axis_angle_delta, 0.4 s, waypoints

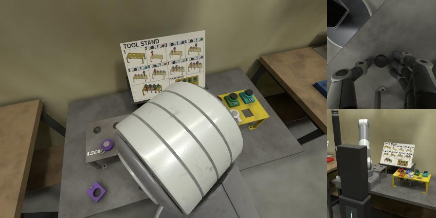R 380 158 28, 1 1 -100, 71 71 1, 54, tips 0 -40 176, 30 37 178, 0 37 178, -30 37 178. Base. Camera 222 151 839, 52 -14 -84, -27 -96 0

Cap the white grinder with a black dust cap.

position: 0.0 0.1 -0.6; rotation: 0.59 -0.62 0.52 0.1; gripper: 5.5; thumb: 0.0 -0.1 0.0; index: 0.0 0.0 0.0; middle: 0.0 0.0 0.0; ring: 0.0 0.0 0.0
base: 0.0 0.0 0.0
